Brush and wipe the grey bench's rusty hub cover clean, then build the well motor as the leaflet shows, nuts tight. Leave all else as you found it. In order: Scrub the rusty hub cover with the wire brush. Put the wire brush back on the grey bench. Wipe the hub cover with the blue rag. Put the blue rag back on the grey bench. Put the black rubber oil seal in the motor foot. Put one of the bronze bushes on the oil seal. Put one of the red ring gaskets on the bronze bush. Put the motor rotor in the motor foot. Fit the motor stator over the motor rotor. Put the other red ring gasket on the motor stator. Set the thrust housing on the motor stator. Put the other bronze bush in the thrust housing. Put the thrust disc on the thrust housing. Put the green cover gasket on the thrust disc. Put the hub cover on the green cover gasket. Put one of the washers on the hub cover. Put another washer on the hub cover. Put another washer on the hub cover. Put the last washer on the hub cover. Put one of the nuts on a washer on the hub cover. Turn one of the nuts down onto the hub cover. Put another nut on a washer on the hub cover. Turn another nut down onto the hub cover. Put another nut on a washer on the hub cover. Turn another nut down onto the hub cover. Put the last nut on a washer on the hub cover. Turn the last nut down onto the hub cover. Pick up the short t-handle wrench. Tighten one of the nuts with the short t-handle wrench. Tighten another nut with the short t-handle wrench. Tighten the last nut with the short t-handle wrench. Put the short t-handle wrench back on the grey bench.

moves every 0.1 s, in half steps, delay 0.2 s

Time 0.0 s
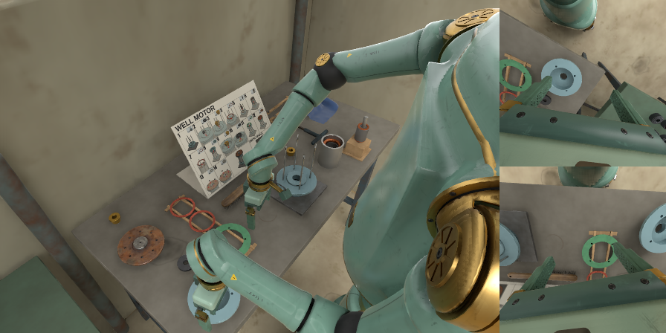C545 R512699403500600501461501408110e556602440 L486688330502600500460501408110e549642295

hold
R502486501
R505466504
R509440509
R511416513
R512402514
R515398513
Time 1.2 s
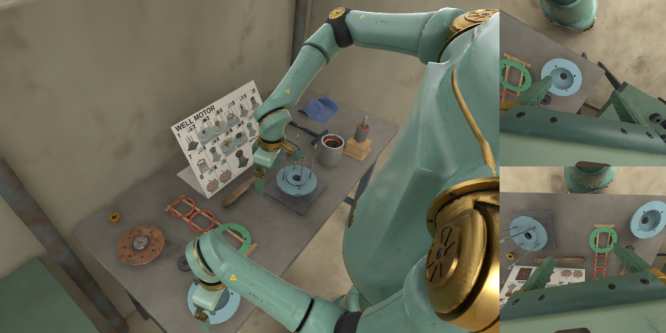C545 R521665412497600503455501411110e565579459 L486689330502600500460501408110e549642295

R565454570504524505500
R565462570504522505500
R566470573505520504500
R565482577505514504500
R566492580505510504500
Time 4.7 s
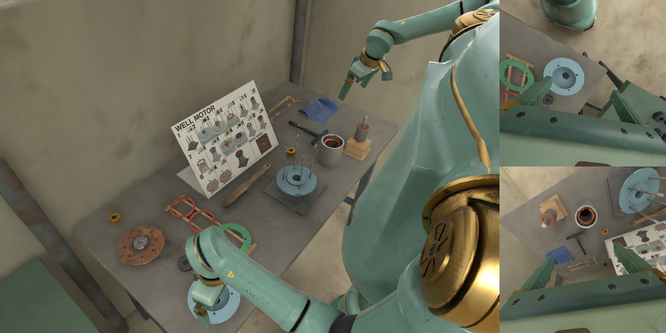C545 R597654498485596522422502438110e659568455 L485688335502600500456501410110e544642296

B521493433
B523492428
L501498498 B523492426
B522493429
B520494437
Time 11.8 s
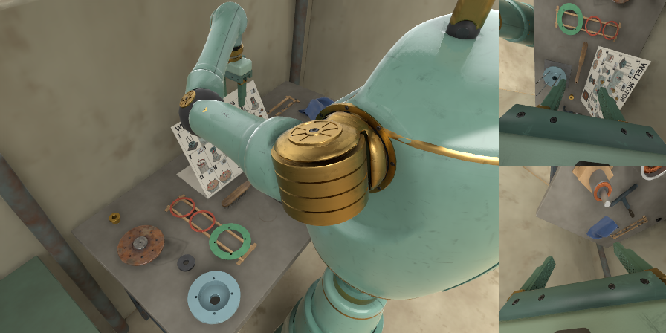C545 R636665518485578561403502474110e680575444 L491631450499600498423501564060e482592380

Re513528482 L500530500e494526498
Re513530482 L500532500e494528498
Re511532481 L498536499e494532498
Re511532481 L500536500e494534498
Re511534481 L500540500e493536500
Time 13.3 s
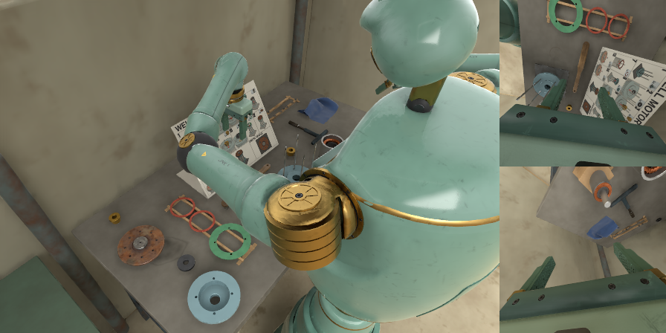C545 R636665518485578561403502475110e687602432 L491662450499600498423501564060e476621380

Re501538491 L501546498e487542501
Re500538493 L500544500e487542501
Re500538493 L500544500e489542502
Re499538494 L500542500e487540501
Re499538494 L500540500e486538502
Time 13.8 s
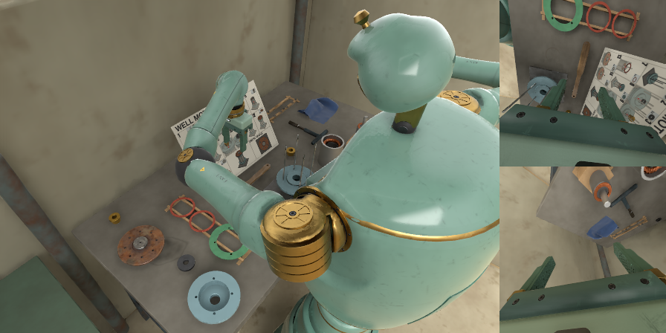C545 R636665518486578561403502475110e688612429 L491674450499600498423501564060e473632381

Re498540496 L501538498e485538504
Re498536496 L500536500e486534502
Re497530498 L500534500e487530501
Re498526499 L500532497e489526502
Re497524500 L500528497e490524500
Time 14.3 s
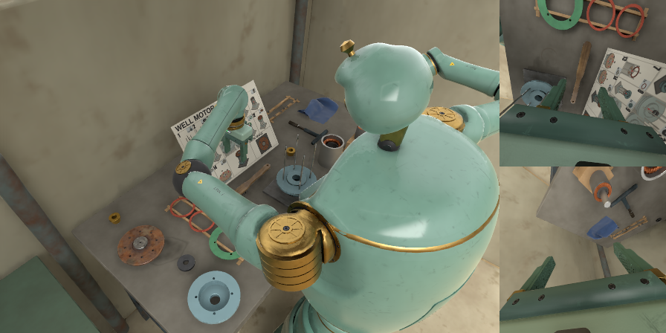C545 R636665518485578561403502475110e687622428 L491685450499600498423501564060e470641382

Re497522500 L500524500e492520501
R500502500e497520500 L500524500e492518501
Re497516500 L500520500e492516501
L501514498e492510501
L501512498e493506500
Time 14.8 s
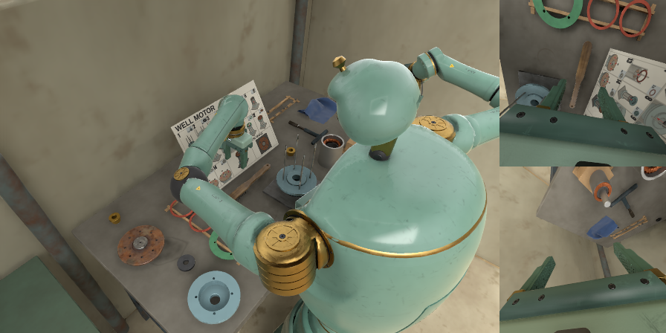C545 R636665518485578561403502475110e686627428 L491692450499600498423501564060e467646382

L501508498e496502499
L500504500e496500499
Le497498498
hold
hold
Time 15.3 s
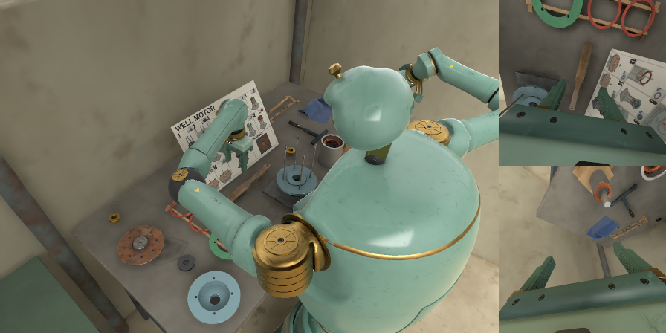C545 R636665518485578561403502475110e686629428 L491694450499600498423501564060e466646383

hold
L501502498
R500498500 L500508500e497498498
Re498510499 L500516500e493500500
R500498497e497518500 L498524499e489506502
Re496524499 L498530499e486516502
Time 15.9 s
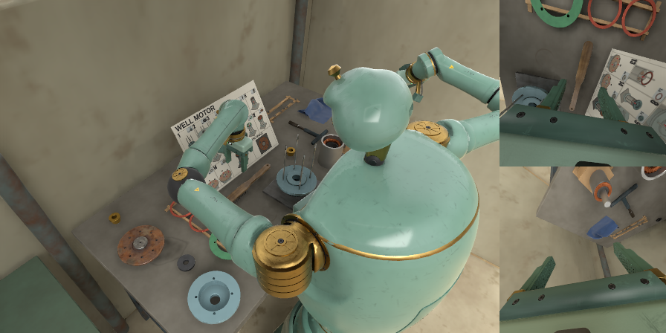C545 R636665518485578561403502474110e686630428 L491696450499600498423501564060e465646383

Re494516498 L500534500e486520505
Re492502494 L500536500e486524505
Re491490491 L500536500e486524505
R500500500e490484490 L501532498e488522503
Re490484490 L501526498e488516503
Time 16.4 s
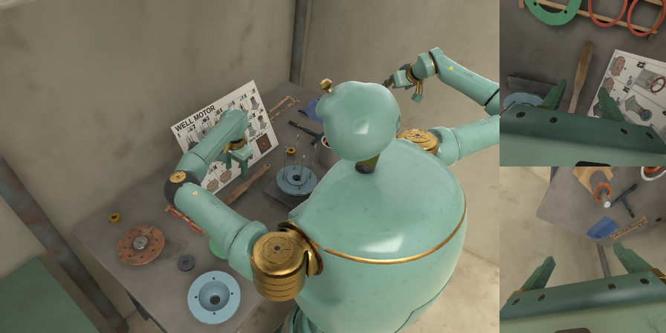C545 R636665517486578561403502475110e684632427 L491705450499600498423501564060e462652384

L501518498e490508503
Re494492495 Le494500501
hold
hold
hold
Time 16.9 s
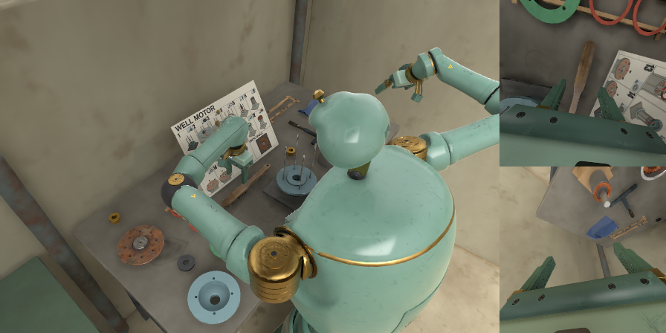C545 R636665518486578561403502475110e682629426 L491709450499600498423501564060e460653385

R500502500
hold
L498506499
L500516497
L500532497500500500503
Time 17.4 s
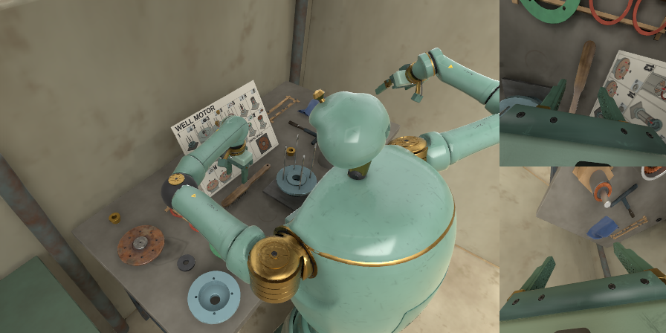C545 R636665518485578561403502475110e682629425 L491709450499600498423501564060e460654385

L500546497501502498500
L500552497501502498496
L498552496
L500554497502502501493
L500554497
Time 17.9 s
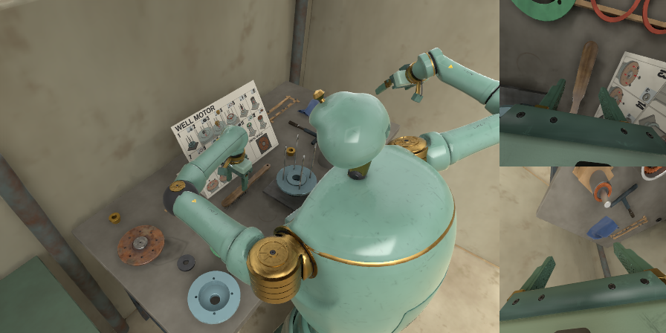C545 R636665518485578561403502475110e682629426 L491721449500600498424501564063e461661384

L501548496
L500536497500500500500
L501524498
hold
hold
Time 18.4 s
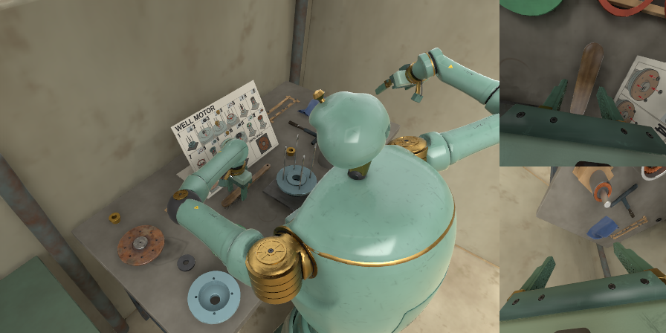C545 R636665518485578561403502475110e682629426 L491732449500600498424501565056e462668383

L498498499
L498498499500500500460
L500498500500500500460
L500500500500500500460
hold
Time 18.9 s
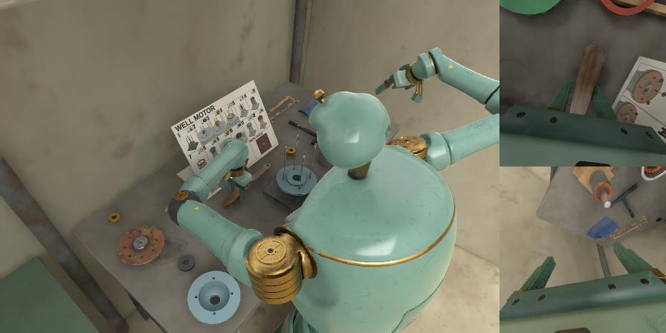C545 R636665518485578561403502475110e682629426 L491732449500600498424501565030e462668383

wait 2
L501486498
L500470497
L498450496
L493440492
L475448480
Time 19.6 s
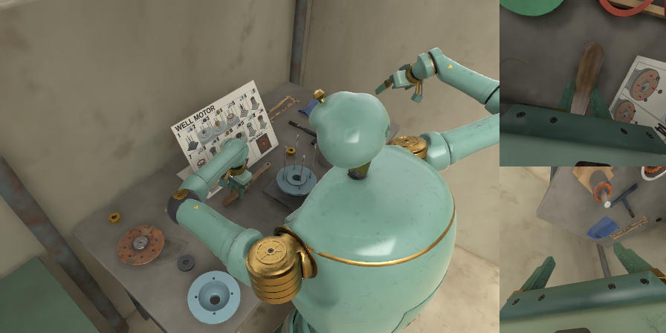C545 R636665518485578561403502475110e682629426 L490728448500600498424501565029e461665383

L454468461
L434484445
L424492437
L419494434
L418496433
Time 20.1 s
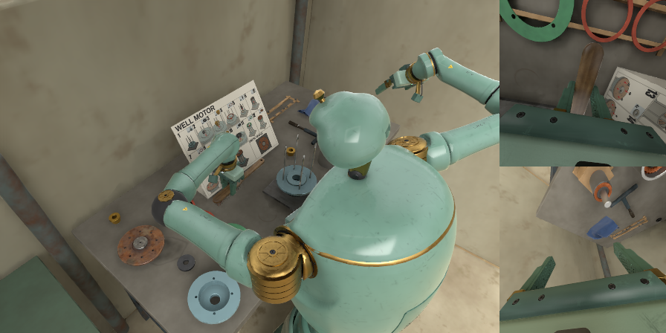C545 R636665518485578561403502474110e682629426 L480719440500600499424501565029e450660371

L418496433
L419496434
L421498432
L422500433
L422500433
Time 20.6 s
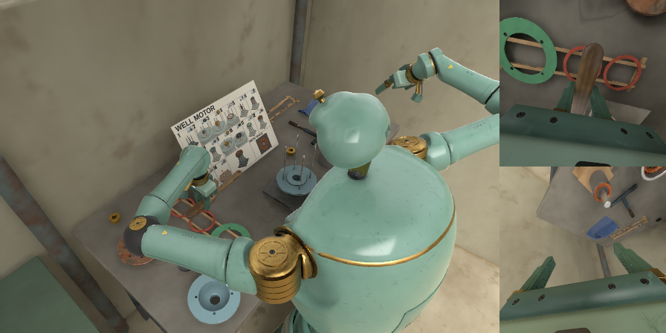C545 R636665518485578561403502474110e682629426 L459718423500600499424501565029e441659350

L421502435
L421506435
L423508436500498500500
L423510436
L424510437
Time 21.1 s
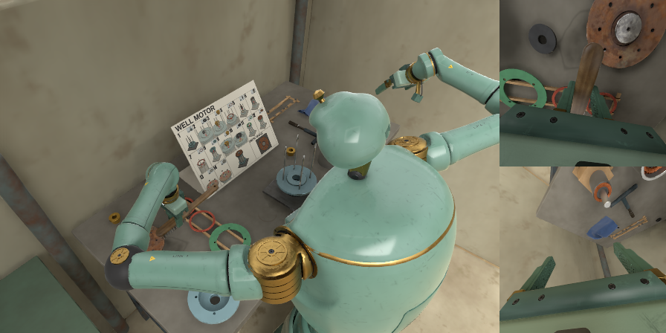C545 R636665518485578561403502474110e682629426 L438719406500600498424501565029e439660332

L437508447499498502500
L452506460
L475502480
hold
L500498500
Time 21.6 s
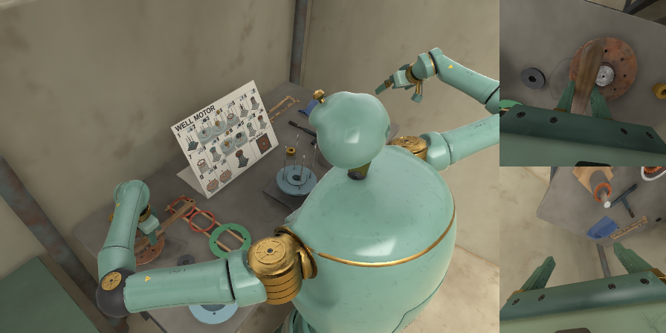C545 R636665518485578561403502475110e682629426 L422722392500600498423501564029e439660322

hold
L502502501
L503516502
L502532501
L493536492
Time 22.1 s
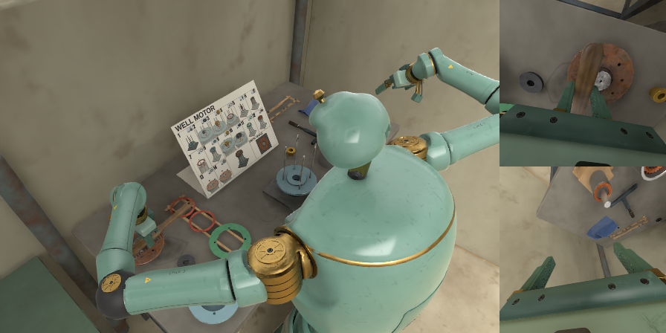C545 R636665518485578561403502475110e682629426 L422723392500600498423501564029e439661323

L484530481
L475518467
L474516461
L487516481
L510516510
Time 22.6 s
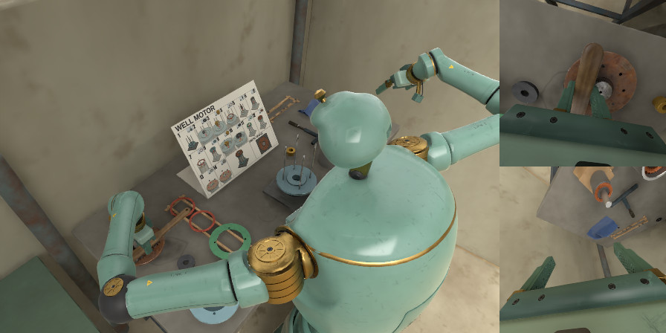C545 R637665518485578561403502475110e682629426 L418728388500600498423501564029e440662320

L531516535
L544516552
L548516557
L543514549
L520514520
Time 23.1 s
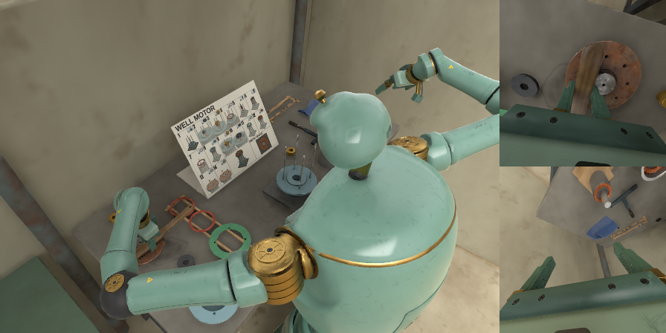C545 R636665518485578561403502475110e682629426 L424728396499600498423501564029e439663326

L494514488501500498500
L471516462
L458516445
L455516440
L458516445
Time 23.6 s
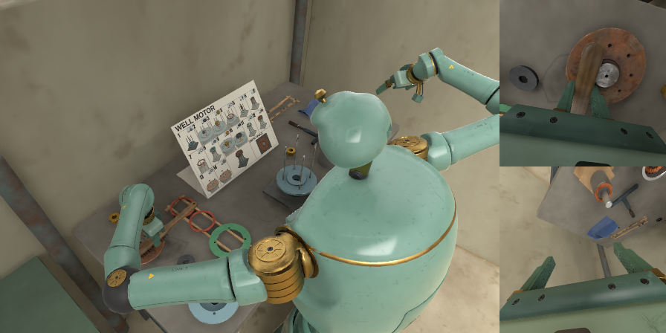C545 R637665518485578561403502475110e682629425 L422728394500600498423501564029e440663324

L478516472
L503516500
L524516528e498502523
L542516548
L549516555
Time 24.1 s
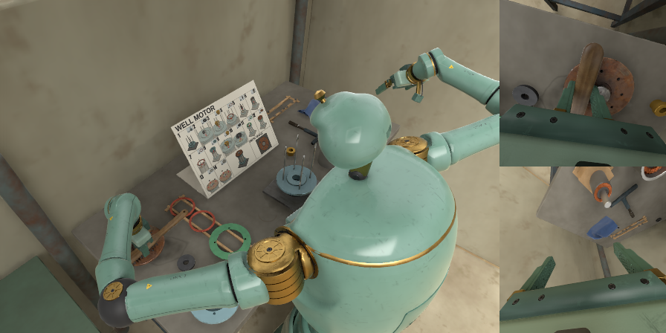C545 R636665517485578561403502474110e682629426 L419728389500600499423501564029e440663321

L545516550
L528516526
L506516495
L486516465
L470516443
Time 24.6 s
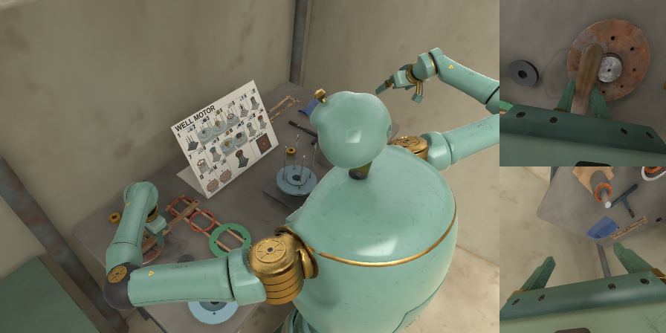C545 R636665518485578561403502475110e682629426 L426728399499600499423500564029e439663328

L461516435
L463516439
L478516459
L498516486
L521516515
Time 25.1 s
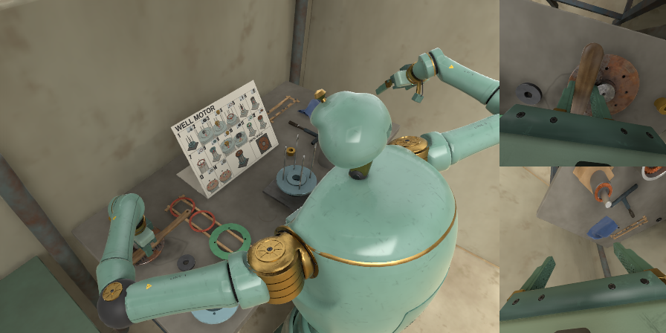C545 R636665518485578561403502475110e682629426 L419728386500600499423500564029e440662318

L537516537
L548516553
L547516551
L532516534
L516516509
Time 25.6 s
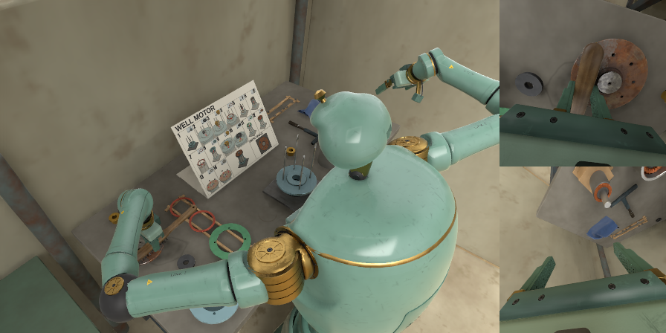C545 R636665518485578561403502475110e682629426 L427728395499600499423500564029e440663324

L492514477
L475514452
L463516436
L460516436
L471516452
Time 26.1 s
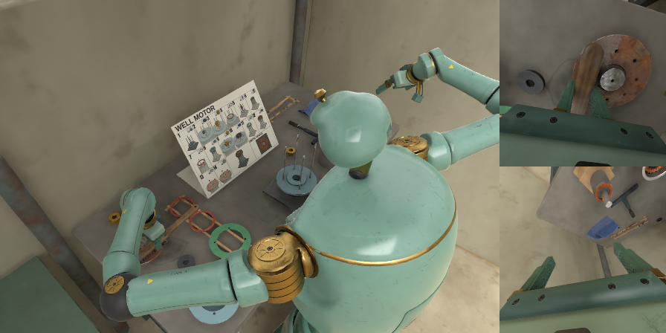C545 R637665518485578561403502475110e682629425 L424728390500600499423500564029e440663320

L489516475
L514516508
L534516532
L547516551e494508545
L547516554e495508548
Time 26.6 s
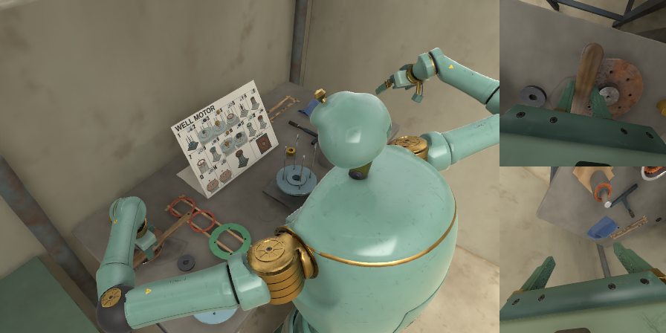C545 R636665517485578561403502474110e682629426 L424728387499600499423500564029e440662318

L543516549e498508543
L536516539
L524516522
hold
hold
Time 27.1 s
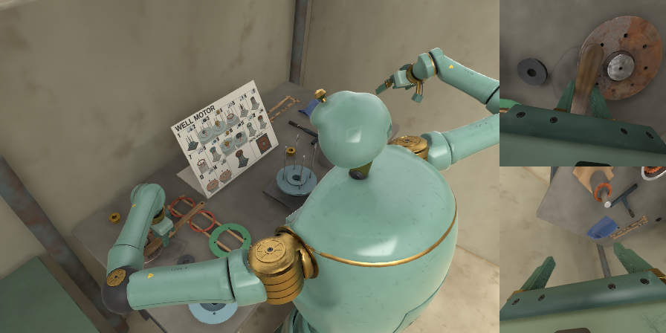C545 R636665517485578561403502475110e682629426 L432728398498600498423499564029e440663327

hold
L506494502
L506478502501502496500
L496468505501510498500
L492468507501520498500
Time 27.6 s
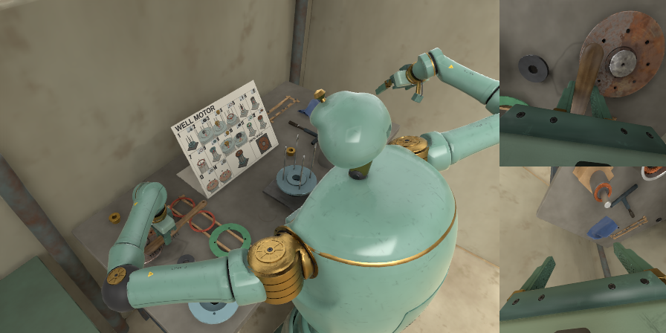C545 R636665518486578561403502475110e682629426 L433726399499600498423501564029e439662327

L487482511500530500500
L482494514500536500500
L479500515500538500500
L479500515500538500500
L482500514502538501500
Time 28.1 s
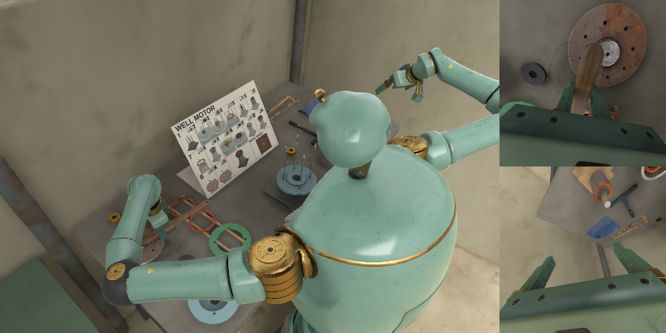C545 R636665518485578561403502475110e682629426 L429722402500600499443501582029e439662330

L482500514502536501500
L481500516500538500500
L481500516499538502500
L481498516502538501500
L482498514502538501500
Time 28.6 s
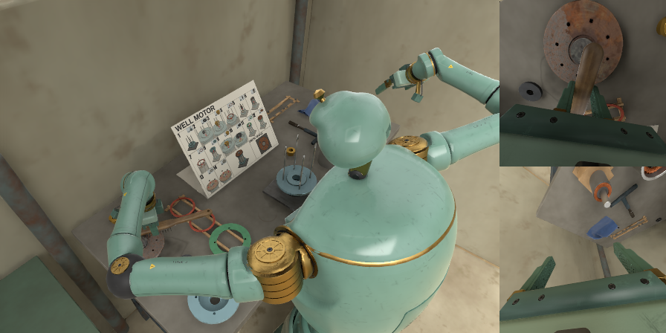C545 R636665518485578561403502475110e682629426 L424723406499600498475501597029e440664335

L482500514500538500500
L481502516500536500500
L482504514500534500500
L487510511502530501500
L502522504502520501500
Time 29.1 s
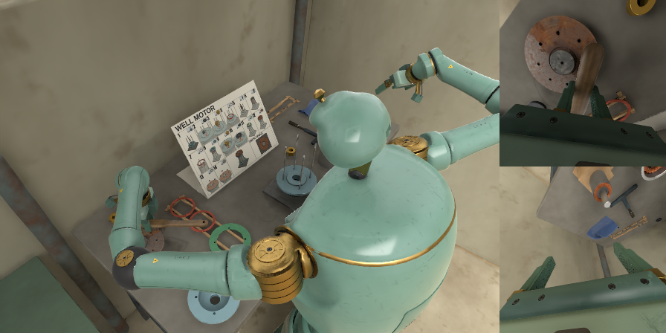C545 R636665518485578561403502475110e682629426 L419723410499600499508501600029e441665341

L513530499
L510526497
L493514500
L468512504
L445512507
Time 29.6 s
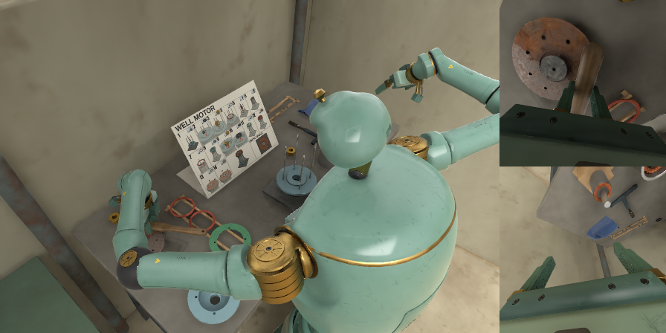C545 R636665517485578561403502475110e682629426 L420728411499600500517500599029e441668341

L455512504
L483512500
L522512494
L553510489
L569510486
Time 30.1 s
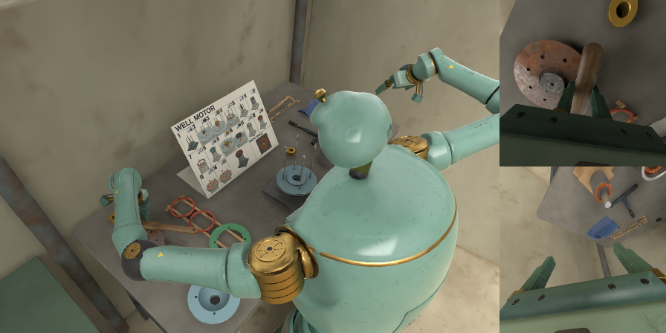C545 R636665518485578561403502475110e682629426 L414728412499600500517500599029e442668345

L564510487
L526510492
L486510499
L449510505
L434510509
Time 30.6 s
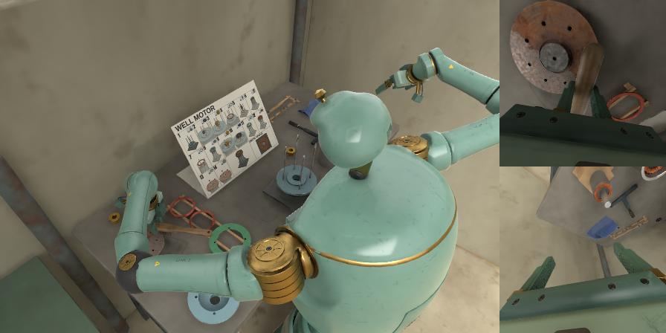C545 R636665518485578561403502475110e682629426 L423728410499600500517500599029e441668340

L438510507
L454510506
L494510498
L537510490e493498472
L565510485
